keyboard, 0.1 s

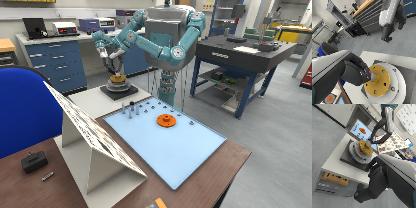R -354 400 1126, 1 100 0, 39 0 -92, 30, tips 16 16 107, 16 78 108, 6 44 74. L -239 358 968, 0 100 0, 98 0 22, 7, tips 15 -35 124, 24 -58 125, 7 -56 126. Base. Camera 514, 2 53 85, 100 -3 0

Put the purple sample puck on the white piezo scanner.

L> d1 f1 x7
